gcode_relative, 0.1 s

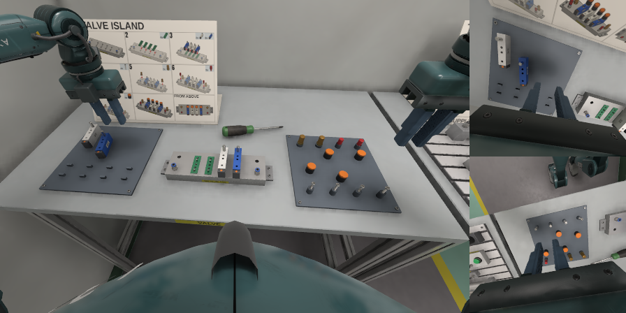R 363 -306 192, 0 0 -100, 7 100 0, 20. L 529 314 106, 0 -1 -100, 2 -100 1, 29. Base. Head 0 48. Camera 108 0 428, 67 0 -74, 0 -100 0

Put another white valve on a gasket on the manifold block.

T2 G91 G1 X6.5 Y21.1 Z-2.2
